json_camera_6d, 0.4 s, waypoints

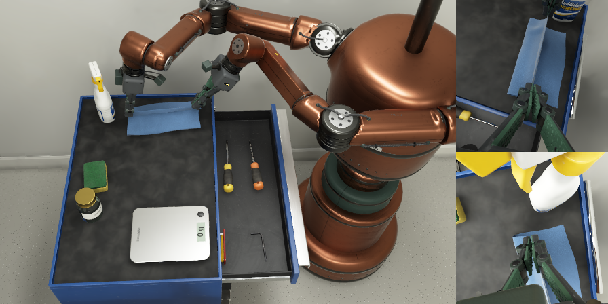R -317 -133 1558, -23 60 77, -15 -80 58, 2. L -99 -159 1582, -58 54 61, -15 -80 58, 2. Camera 1369, 2 -59 -81
{"right": {"position": [-0.317, -0.133, 1.558], "rotation": [-0.962, -0.018, -0.274, -0.149, -0.803, 0.577], "gripper": 0.002}, "left": {"position": [-0.099, -0.159, 1.582], "rotation": [-0.803, -0.246, -0.544, -0.147, -0.802, 0.579], "gripper": 0.002}}

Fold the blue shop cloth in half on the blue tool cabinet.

{"right": {"position": [-0.325, -0.145, 1.606], "rotation": [-0.961, -0.011, -0.275, -0.156, -0.802, 0.576], "gripper": 0.004}, "left": {"position": [-0.103, -0.172, 1.630], "rotation": [-0.790, -0.253, -0.558, -0.148, -0.805, 0.574], "gripper": 0.004}}
